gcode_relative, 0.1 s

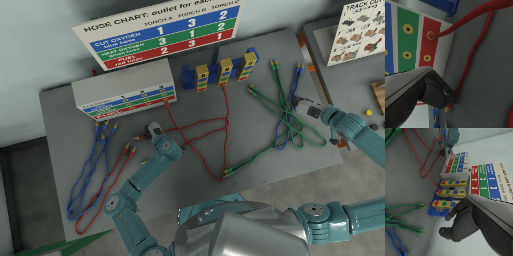R 448 -392 253, 57 -30 -77, 46 89 0, 10, tips 15 29 124, 15 65 125, 7 44 74. L 517 217 15, 5 54 -84, -100 3 -4, 0, tips 14 -37 125, 16 -54 126, 6 -44 68. Base. Camera 264 85 1274, 18 -5 -98, -26 -96 0

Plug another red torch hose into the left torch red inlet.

T1 G91 G1 X0.0 Y0.0 Z0.0 A0.0 B0.0 C0.0 S10.1
T2 G91 G1 X-0.3 Y0.1 Z9.2 A0.0 B0.0 C-1.1 S0.2
T2 M100 (middle) 0.0 0.0 -1.7
